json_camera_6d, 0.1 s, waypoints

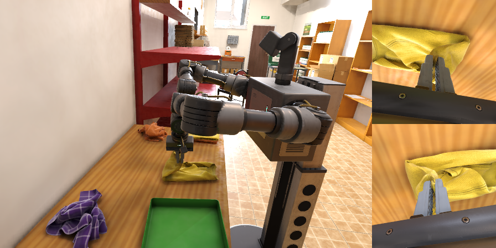R -24 104 1120, -7 98 21, 100 7 -1, 7. L -26 158 976, -1 81 58, -100 -3 2, 7. Base. Camera 1414, 4 -93 -36
{"right": {"position": [-0.024, 0.104, 1.120], "rotation": [0.026, -0.208, 0.978, 0.997, 0.075, -0.010], "gripper": 0.007}, "left": {"position": [-0.026, 0.158, 0.976], "rotation": [-0.036, 0.581, -0.813, -0.999, -0.029, 0.023], "gripper": 0.007}, "base": [0.000, 0.000, 0.000]}

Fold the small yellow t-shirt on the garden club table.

{"right": {"position": [0.019, 0.127, 1.127], "rotation": [0.056, -0.221, 0.974, 0.996, 0.080, -0.039], "gripper": 0.007}, "left": {"position": [0.017, 0.180, 0.986], "rotation": [-0.063, 0.598, -0.799, -0.998, -0.040, 0.049], "gripper": 0.007}, "base": [0.000, 0.000, 0.000]}
